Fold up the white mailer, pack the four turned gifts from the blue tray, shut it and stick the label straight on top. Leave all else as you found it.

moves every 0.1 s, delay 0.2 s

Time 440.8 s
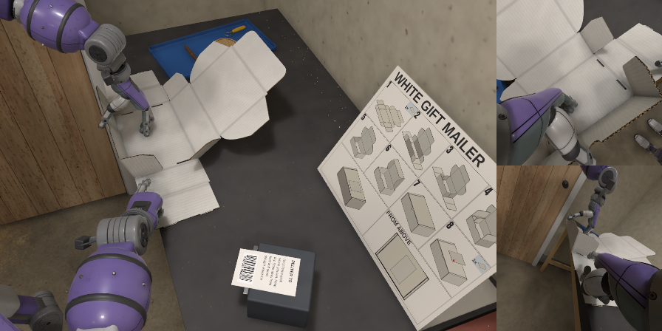C548 R441697389502598522505478597000t525584587i525642597m505540564r490538559e440642282 L418686458452585477421447470096t515503624i521389622m504396625r488392621e353605476

R468518497504514499500
R487509500
hold
R502501501500500500500
R501501501
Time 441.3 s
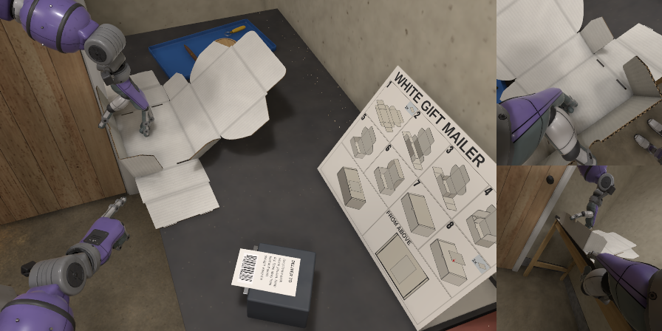C548 R424706385510595531527467591000t525584587i527643597m505540564r490538559e409655275 L418686458452585477421447470096t515503624i521389622m504396625r488391621e353605476

hold
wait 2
R501501502
R502501503
hold
hold
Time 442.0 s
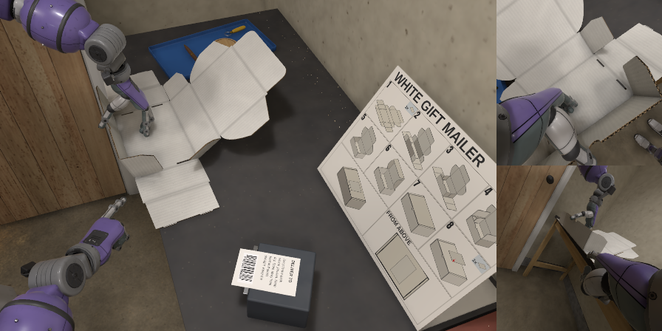C548 R424706385510594531527467591000t525584587i527643597m505540564r490538559e408655275 L418686458452585477421447470096t515503624i521389622m504396625r488392621e353605476

hold
R505521510 L493518498496497503500
R509538518 L492519497497494500500
R514531520500501500500 L492519498497495501500
R516510516500502500500
R519500514500503500500
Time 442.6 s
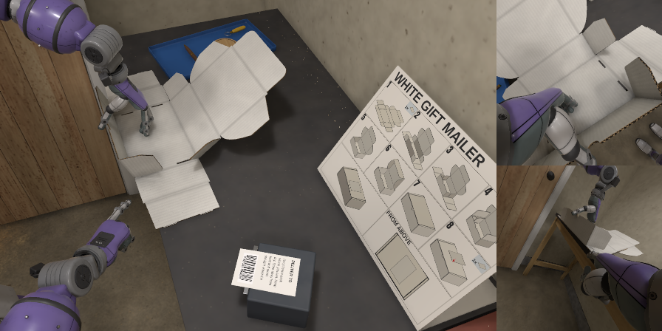C548 R425714389510594531527467591000t525584587i527643597m505540564r490538559e408658280 L418686458457587476420451466096t514503624i521389622m504396625r489390621e351605477

R518498513
R515490506499500501500
R510481499499497501500
R510476496500494500500
R510475498500490500500i499502499
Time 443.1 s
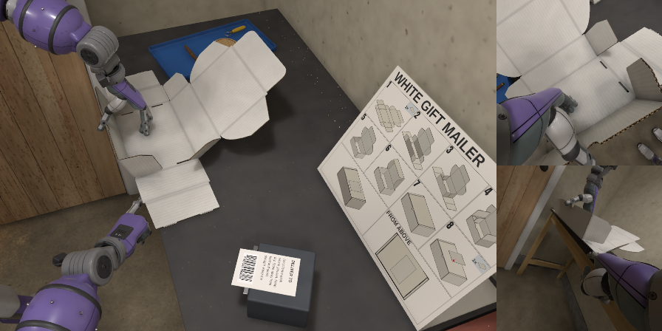C548 R433714394511595531529467590000t525584587i527643597m505540564r490538559e413660286 L418686458458588476420452464096t514504624i521389622m505396624r489389620e350605477

R511474504500487500500i498503497
R510474510499485501500i498505495
R510475515498484501500i498505494
R509478518496484501500i500506492
R507482522494486501500i502505493
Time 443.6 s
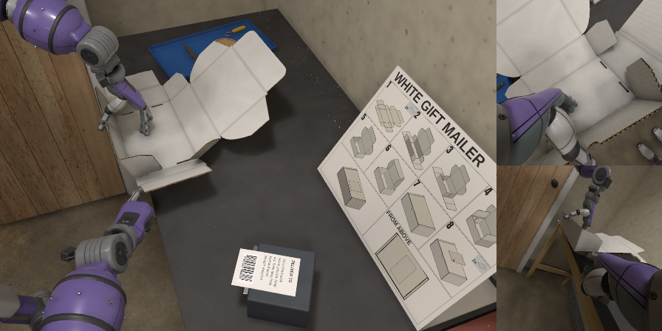C548 R437702394505595531512468594000t525584587i526642599m505540564r490538559e432650284 L418686458458588476420452464096t514504624i521389622m505395624r489389620e350605477

R504484525493488501500i505505494e534482533
R498486524489492501500i506504494
R494487521487496500500i506504493
R494493514491499500500i505504493
R498498507i505503494
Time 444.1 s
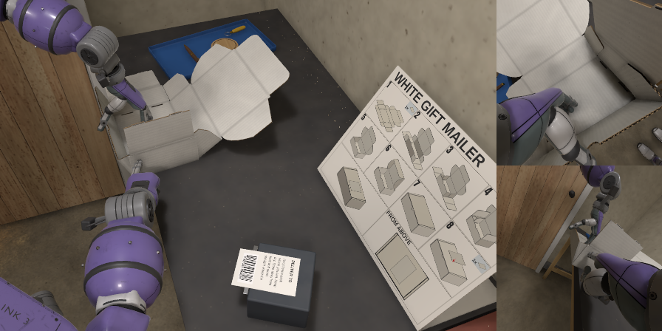C548 R439693403499598520492480598000t525584587i527645596m505540564r490538559e451640297 L418686458458588476420452464096t514504624i521389622m505396624r489389620e350605477

R506506493502499500500i504503495
R514512482506499500500i504503497
R520518475505498500500i500498505
R523520476502497500500i496496507
R532516479499496500500i493494508
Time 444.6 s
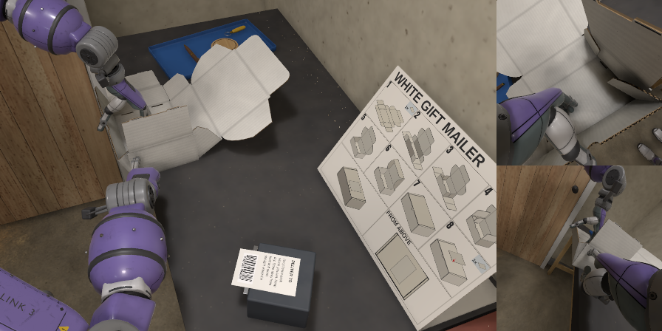C548 R440693402499599517491483598000t525584587i530647591m505540564r490538559e452639297 L418687458459588476420453464096t514504624i521389622m505395624r489389620e350605477

R540510482497495500500i496497503
R550504483495495500500i500500499
R550499486494495501500
R538497498497501506500
R521497513500507513500
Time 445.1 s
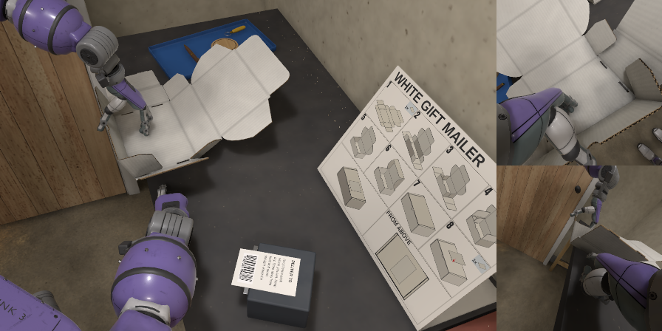C548 R457699390498599515484484597000t525584587i525641599m505540564r490538559e456629291 L418687458459588476420452464096t514504624i521389622m505395624r489389620e350605477

R509500521501510516500
R508499523501511516500
R507500522501512516500i500501500
R508499522501512517500
R507499522501512517500
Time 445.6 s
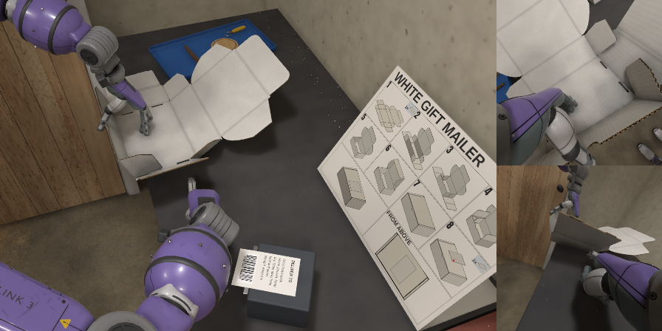C548 R468697394480597516497483599000t525584587i527643597m505540564r490538559e458630298 L418687458459588476420452464096t514504624i521389622m505395624r489389620e350605477

R507498523501512516500
R506499523501512516500i500501499
R507499524502512516500
R507499523502512516500
R508498523501512516500
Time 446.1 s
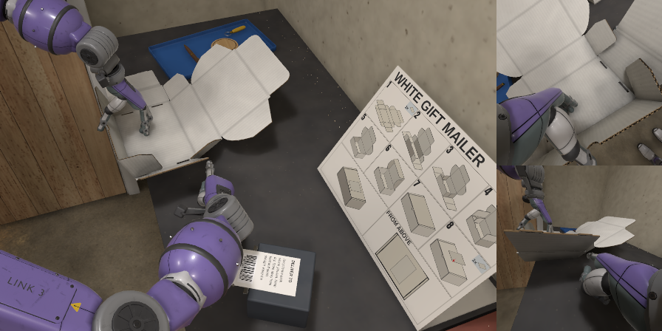C548 R470695405457587525522484596000t525584587i527644597m505540564r490538559e458635307 L418687458459588476420452464096t514504624i521389622m505395624r489389620e350605477

R508498523501512516500
R508498523501511516500
R508498524502512516500
R509498524502512516500
R509498524501512516500
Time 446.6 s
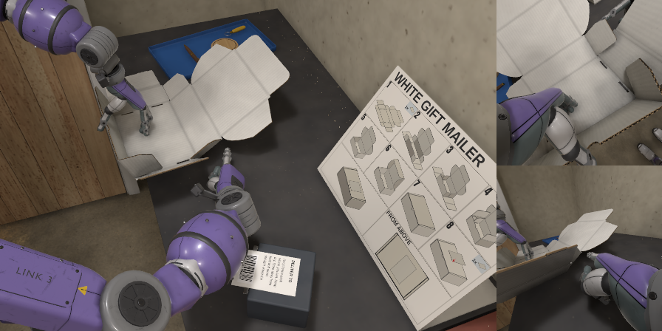C548 R473693417440571538545491589000t525584587i527645596m505540564r490538559e456639317 L418687458459588476420452464096t514504624i521389622m505395624r489389620e350605477

R508497523501511515500
R505498516501507510500
R502500508500503504500
hold
hold
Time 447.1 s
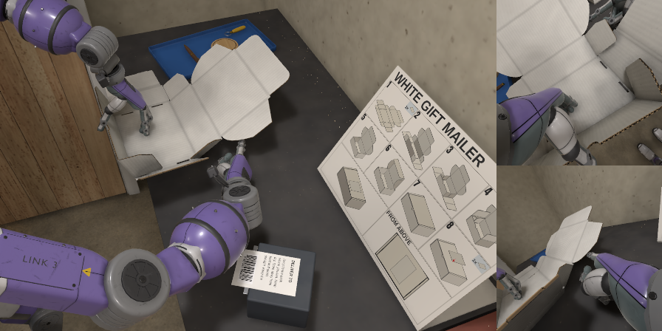C548 R476690427432553551562502579000t525584587i527645596m505540564r490538559e454641327 L418687458459588476420452464096t514504624i521389622m505395624r489389620e350605477

hold
hold
R502503501
hold
hold
hold
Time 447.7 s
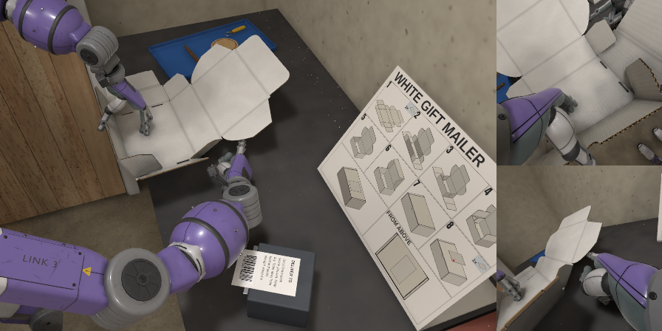C548 R476690427433554551562503578000t525584587i527645596m505540564r490538559e454641326 L418687458459588476420452464096t514504624i521389622m505395624r489389620e350605477

Rt498499502i499499501
Rt496487517i496490510m500500501
Rt492457535i492477520m501501505r500501502
Rt492421535i491472521m501501506r500501504
Rt494421520i493473517m500503507r500502506
Rt498443502i496481509m500503506r500502506
Rt499472496m500502504
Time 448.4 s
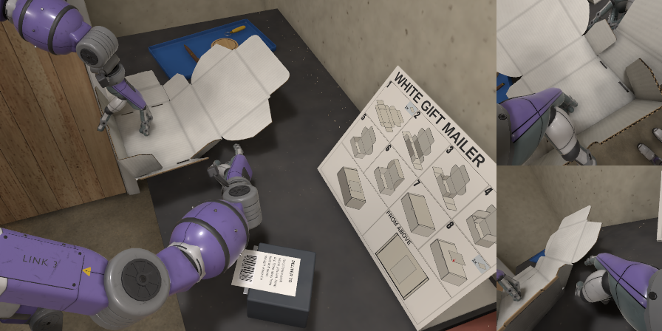C548 R476690427433553551562503578021t518546621i519624614m506541568r490538560e454641327 L418687458459588476420452464096t514504624i521389622m505395624r489389620e350605477

Rt500489497i499496502
hold
hold
hold
hold
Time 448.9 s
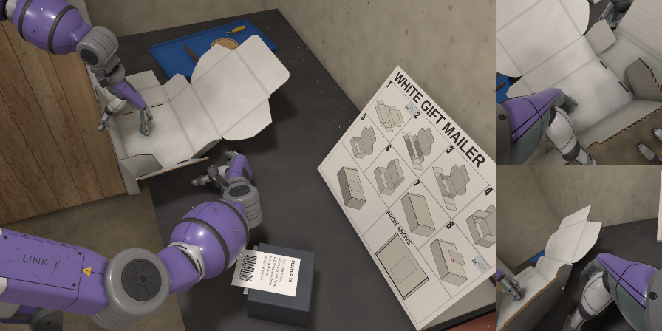C548 R476690427433553551562503578072t515488623i515606623m506544574r490540566e454641327 L418687458459588476420452464096t514504624i521389622m505395624r489389620e350605477

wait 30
Re494508501
Re488514503
R501502503e486516505
Re486514506
R501502502e485514507
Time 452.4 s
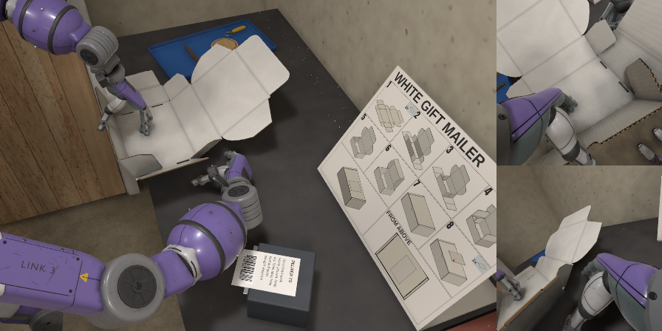C548 R476690427433553551562503578072t515488623i515606624m506544574r490540566e452644327 L418687458459588476420452464096t514504624i521389622m505395624r489389620e350605477

Re485513508
Re484513510
Re484512511
Re484511513
Re484509515
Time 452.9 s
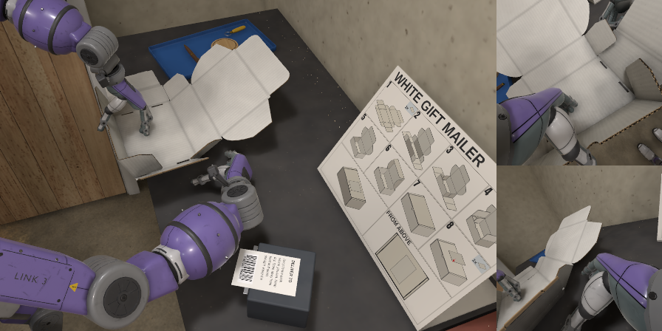C548 R476690428433553551562503578072t515488623i515606624m506544574r490540566e445651331 L418687458459588476420452464096t514504624i521389622m505395624r489389620e350605477

hold
Re494503506
R502502501
hold
hold
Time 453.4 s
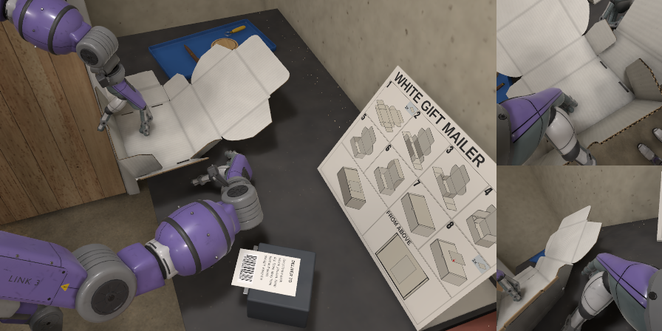C548 R476690428433553551562503578072t515488623i515606624m506544574r490540566e439655336 L418687458459588476420452464096t514504624i521389622m505395624r489389620e350605477

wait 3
R498506512502501502500t500504502i500495502
R496509521503502503500t500505502i500493502
R494509523503501503500t500511503i500486503m500500499r500500499
R496506518502500501500t500502500i500497500m500500501
R497504515502499500500t500506501i500495501m500500499
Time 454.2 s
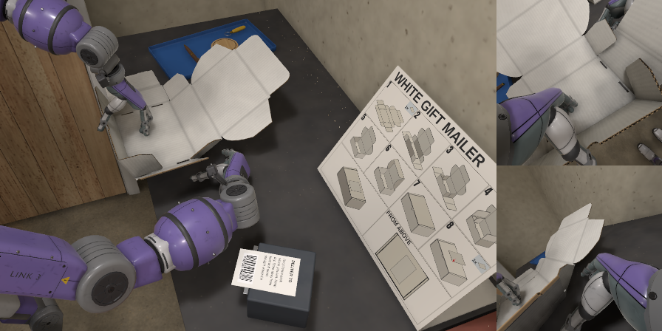C548 R474692433432550554563502578065t515492624i515600625m506544574r490540566e438654340 L418687458459588476420452464096t514504624i521389622m505395624r489389620e350605477

R497502514t500515502i500486502m500500497r500500498
R496503514501498499500t500499500i500501500m501500500r500500501
R496503512501497499500t500495499i500507499m500500501r500500501
R493501506500496500500
R487499500500496501500
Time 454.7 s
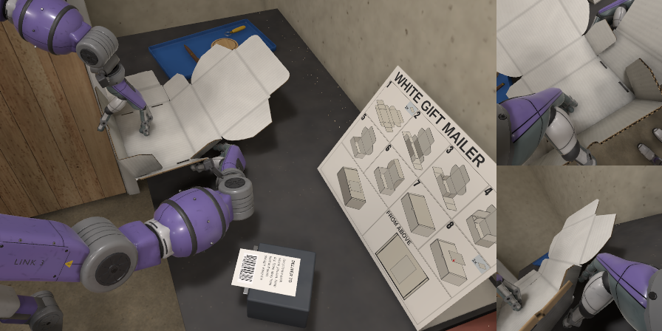C548 R472693439431549554561499579050t515502626i515590627m507543573r490540565e438652347 L418687458459588476420453464096t515504624i521389622m505395624r489389620e350605477

R485497495500495501500t500499499
R484495495500495503500
R486490496497498507500t500502500
R487487497494502510500t500514502i501486503m500500498r500500498
R489489499492507510500t500524502i501475503m500500497r500500497e495510480
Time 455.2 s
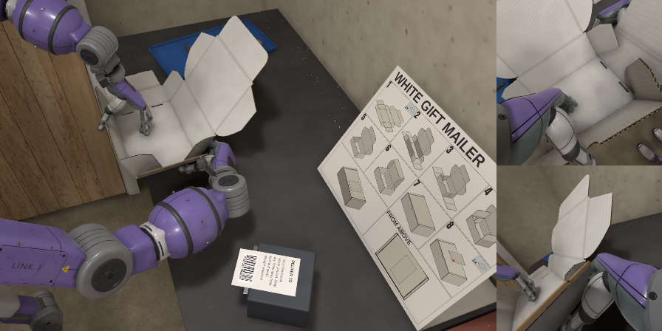C548 R465690438426547549555501583061t515496624i514600625m506544574r490540566e436654345 L418687458459588476420452464096t515504624i521389622m505396624r489389620e350605477

R492491502492511509500t501522501m500500497e497509477
R494494504491512508500t502514500i501483501m500500497r500500497e502505479
R495495505490511509500t502504499i501490500m500500497r500500497e505501483
R495494505490510510500t502494499i501498499m500500497e506498490
R495494504489508511500t502488499i501502499m500500497r500500497e504498496
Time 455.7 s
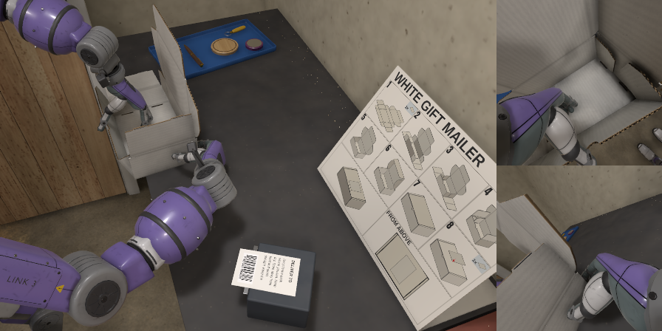C548 R460685438427542553565521573034t513517626i514588628m506544570r490540562e434658336 L418687458459588476420452464096t515504624i521389622m505396624r489389620e350605477

R494493503488505512500m500500497r500501497
R493495502488502512500t503492500i501500500r500501498
R495497503493500508500t503495500i501499500
Rt503495500i500497501m500500501r500500501
Ri500496501m500500503r500500502
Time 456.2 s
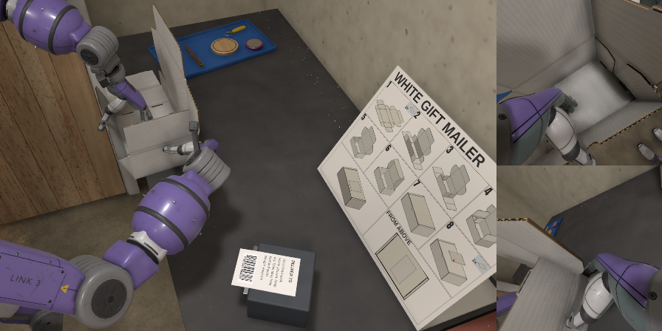C548 R458682438425539553566546559052t512505625i515599625m506544566r490541558e437657334 L418687458459588476420452464096t514504624i521389622m505396625r489389620e350605477

Rt502496500i500496501r500500503
Rm500500503r500500503 Lt503486500
Rt502497500m500500503r500499503 Lt504477500
Ri500496501
Rm500500502r500500502
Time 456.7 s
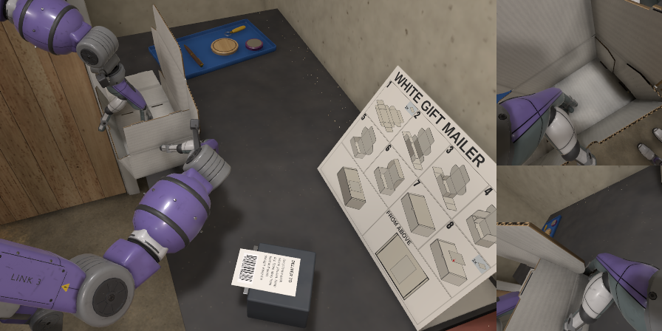C548 R457682438424538553565547559057t513500625i515601624m506544569r490541562e437656334 L418686458458588476420452464093t515500624i521389622m505395624r489389620e350605477

L495518499496500505500
Rm500500501r500500501
hold
R499502503
Rm500500501
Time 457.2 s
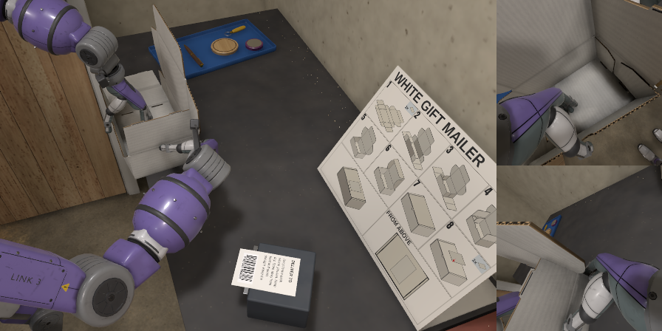C548 R457682438424538553565547559058t514499625i515601624m506544572r490541564e437656334 L418687457459588476420453464078t518486624i521389622m505396624r489389620e349605477

R499502503499500501500
hold
Rr500500501
Ri500496501
hold
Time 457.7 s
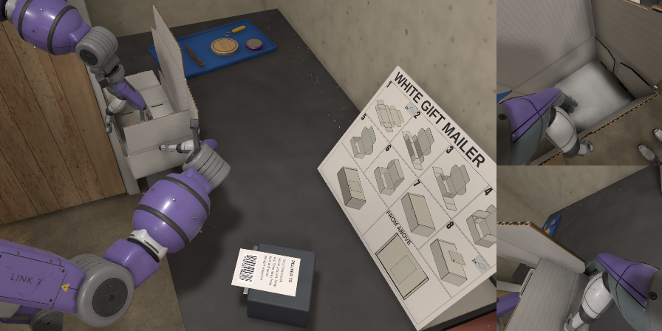C548 R457682438424539553565548559059t514499625i515601624m506544573r490540564e437656334 L418687457459588476420453464077t518485624i521389622m505396624r489389620e349605477

L495517499495501507500
L496514500493501511500
L498512501491500515500
L500510502490500517500
L500509502491500517500t501493499
L498511501492500513500t502489498
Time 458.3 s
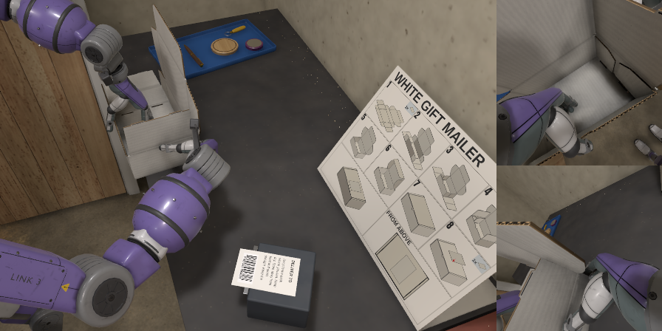C548 R457682438424539553565548559059t514499625i515602624m506544573r490540565e437656334 L418686458454585474422447465076t518483624i521389622m505395625r489389620e352605477

Lt502487497
Lt502488497
L495514500495500506500
hold
hold
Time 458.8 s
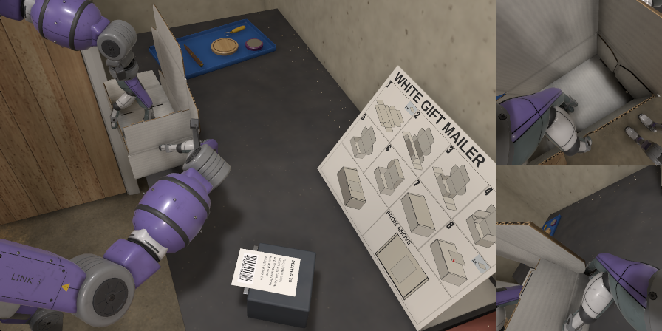C548 R457682438424539553565548559059t514499625i515602624m506544573r490540565e437656334 L419684458446579471428438468070t519477623i521389622m505394625r489388619e358605475

R501500505495497505500
R503498507490496510500
R505496508487495513500
R504496508487496513500
R502497507490501510500
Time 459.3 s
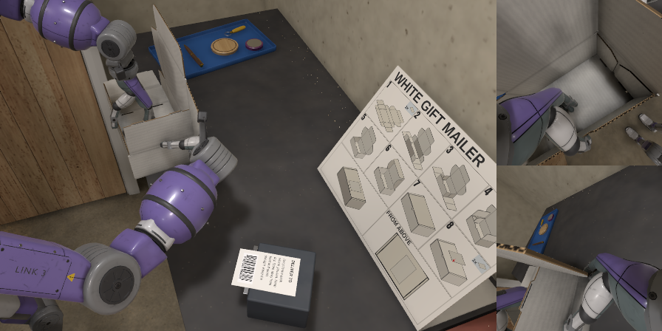C548 R458681438420536547559557556060t513498625i515602624m506544573r490540565e440654338 L419684458446579471428438468070t520476622i521389622m505394625r489388619e358605475

R498499506494508507500
R494500505497513503500
R493501505498516500500e492513481
R492502505500516497500e490514478
R490504505503516495500
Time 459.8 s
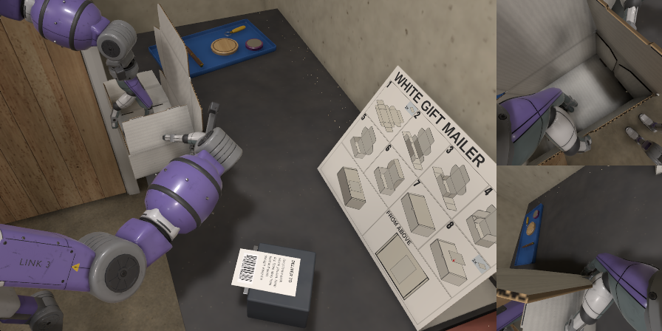C548 R459679440421531553557570543060t511499624i516603624m506544573r490540565e442651341 L419684458446579471428438468070t520476622i521389622m505394625r489388619e358605475

R489505505505515492500
R490506505505513490500t502501500
R491507505505511488500t500501500
R492507505506509487500
R495507505505505489500
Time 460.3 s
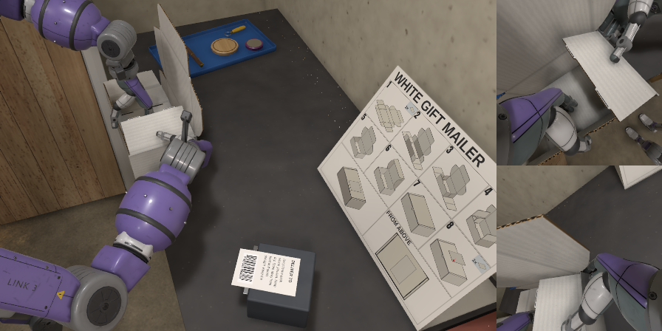C548 R456680441441535573575559532062t516497624i515603624m506544573r490540565e435659331 L419684458446579471428438468070t520476622i521389622m505394625r489388619e358605475

R500506505503502492500
R503506505501500493500
R504506505501500494500
hold
Rt497505501
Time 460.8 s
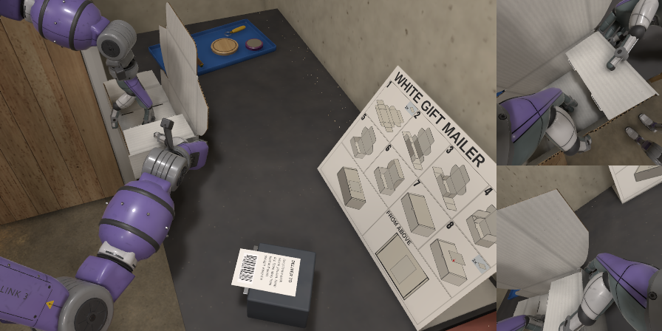C548 R456681442451538578584544531064t519493624i515601625m506544573r490540565e429662328 L419684458446579471428438468069t520476622i521389622m505394625r489387619e358605475

hold
hold
L492509499498500499500
L489504497501500492500e475495506
L487497497504500487500t501493498
Rt496505501 L489490497505500485500t501495498
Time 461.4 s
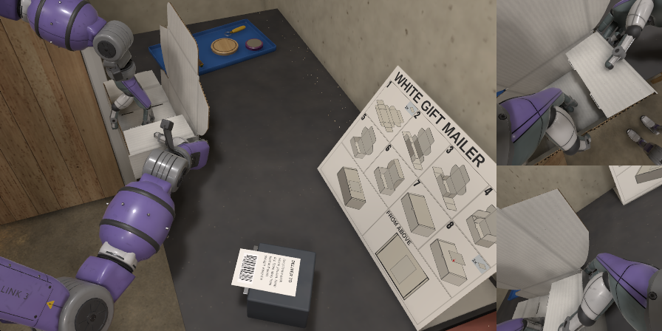C548 R456682442452538579585543531065t519491623i515598625m506544573r490540565e429663328 L418685458449582472425442467066t520472621i521389622m505392625r489384618e356605476

R501504501 L491484496506500484500
L492482495506500483500
L493483494502499483500
L493484494498499483500
L495485494494498483500
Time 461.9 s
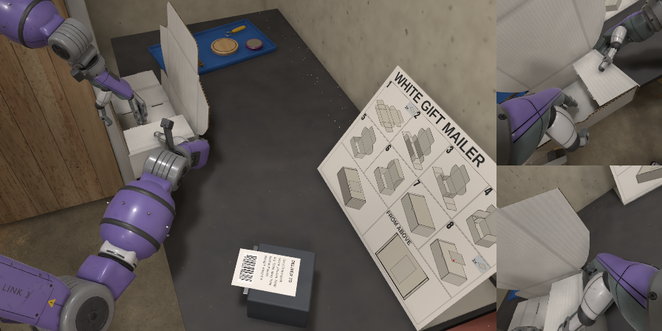C548 R456682443452538579585543531065t519491623i515598625m506544573r490540565e429663328 L414678456475595482412470462068t521465619i521389622m505376621r489383618e338602478

L497486493491498484500
L498486492489498483500
L499486490489498483500
L503491482490498486500
Rt495505501i500501500m500500502r500500501 L508496474493499490500
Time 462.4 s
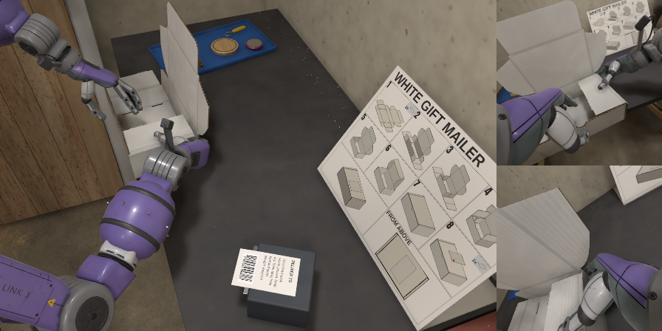C548 R456682443452538579585543531065t519491623i515598625m506544573r490540565e429663328 L413670452505595469408493461067t521465619i521389622m505376621r489383618e320601476

Rt494506501 L512506470496500495500
Rm500500501 L513515472
Rt492507502 L511525480e522516503
R501504500499499500500t492508502 L506528489e517514501
R504503500497494504500t491509502 L502520497
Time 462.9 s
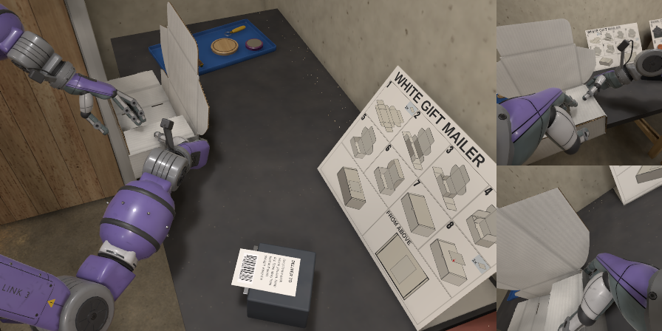C548 R456682443452539579585543531065t519491623i515599625m506544574r490540566e429663329 L418671439517591461408500461067t521465619i521389622m505376621r489383618e320604476

R507501499495489508500t493508501 L500509499
R510498498494486509500t494507500
R510498497495484508500
R509499497497481505500t497503500
R508500496499481501500t499501500
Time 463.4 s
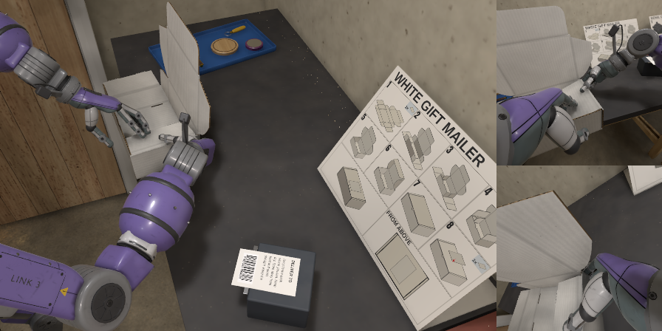C548 R458681442436537568574554540058t512499625i515599625m506544574r490540566e436658331 L419678437517591462408501460068t521465619i521389622m505375621r488383618e324608476

R506502496504483496500t499500500
R503505495509487491500t499499499
R500507495512493488500t499499499
R498509495513498486500
R495510497514502485500t496501500
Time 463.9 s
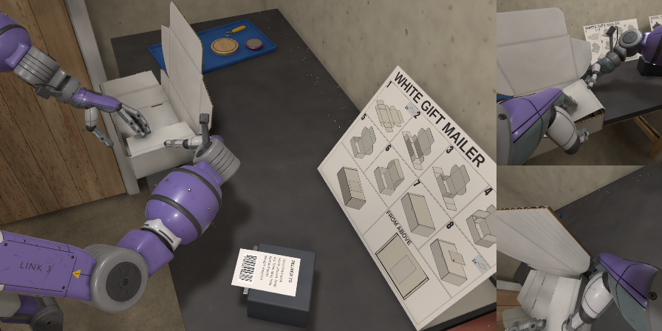C548 R460681440422538550563547562060t516497624i515599625m506544574r490540566e443651336 L419678437517591462408501461068t521465619i521389622m506375621r488383618e324608476

R495509498514504485500t499500500
R495509498514505486500t502499500
R496508499514505487500t503499500
R497505500509503492500t503499501
hold
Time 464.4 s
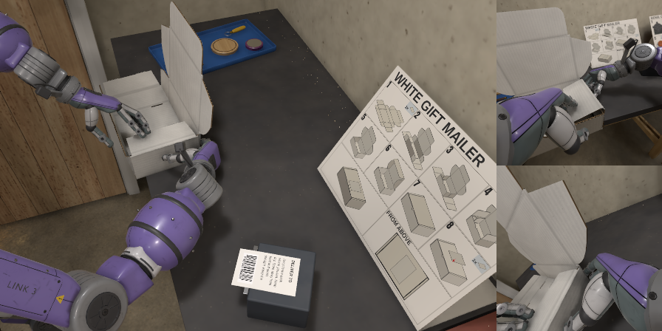C548 R458686439435543563573514566061t513496624i515599625m506544574r490540566e435659329 L419678437517591462408501460068t521465619i521389622m505375621r488383618e324608476

hold
R499501501500500500500t501501500
hold
hold
R499501501500501500500t501501500 L507508500
L513515499
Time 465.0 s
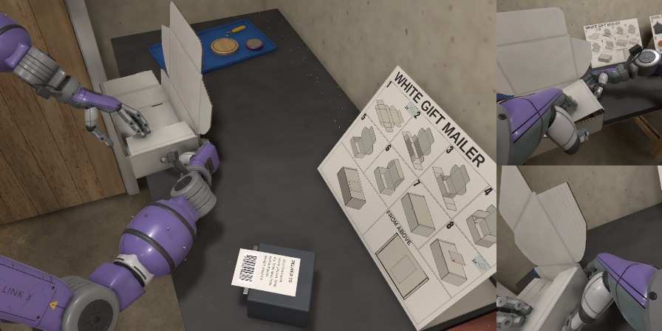C548 R458687439438543566575507566062t515494624i515599625m506544574r490540566e431661327 L419678438517591462408501460068t521465619i521389622m505375621r488383618e324608476

R499501502501501500500 L516518498499499500500
R499501502t501502501 L515517497
R498501502500502499500 L513516495
R498501502500502499500 L511515492t501496499
R497502502501502499500 L509512490t501491496
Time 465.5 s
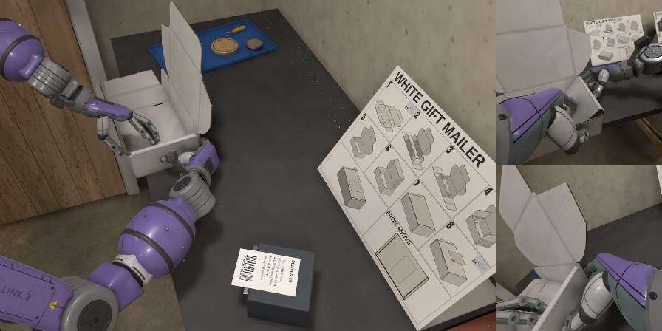C548 R458687439439542567575506565062t515494624i515599625m506544574r490540566e431661327 L425684437518590461409500459068t521465619i521389622m505376621r488383618e330613476

R496503502501503500500 L508508490t502488495
R495503502501504499500 L509506490t502487495i502500500
Ri500498501 L509505489500501501500t503490496i502502501
R494503503501503499500t503501500i500497501 L509503489t503489496i503500501
R494504503501503499500i501494501 L508500489
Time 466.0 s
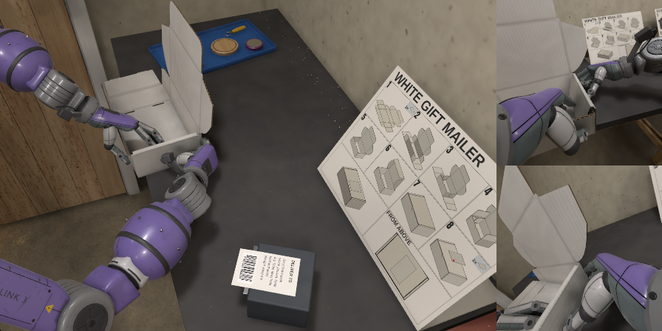C548 R458687439442543570578504562063t513495625i515602624m506544574r490540566e429662326 L428688433519591462409501458068t520465619i518387621m505376621r488383618e335618475

R493504503501503499500t505502500 L507497490
R493504504501503499500i501493502 L506494491
R493503504501503499500t506504501i500493502 L505491492
R492503505501503499500t507505501i501492502 L505489492
Rt507506502i501492502 L506491492
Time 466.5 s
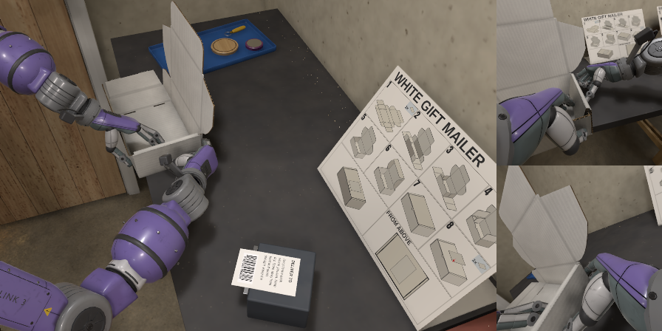C548 R459687439444543571579502561065t512492623i515601625m506544574r490540566e428663325 L429688431518591463410500457069t519465619i515385619m504376621r488383618e337619474

Rt506507502 L507494492
R493504505t506508502i501492502 L507498492e509498501
Rt506509502 L506501493
Rt507510503i501492502 L505504493
Rt508511503 L505505494
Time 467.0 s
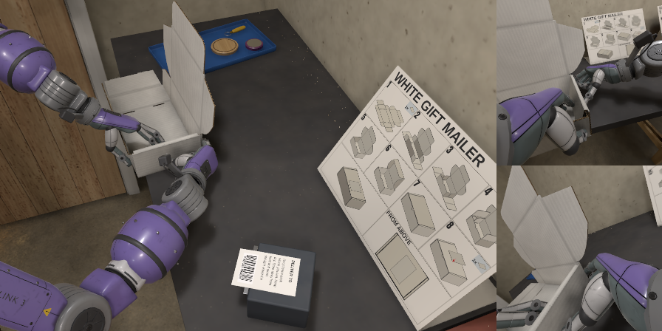C548 R459687438445543571580502560066t513491623i515600625m506544574r490540566e428663325 L430687431517591463410500457069t518465619i514386620m504376621r488383618e338619474

Ri501491502 L505506494
Rt509511502 L505509494
Rt510512502i501490502 L505511494
Ri500489502 L504511494
Rt510513502 L504509494
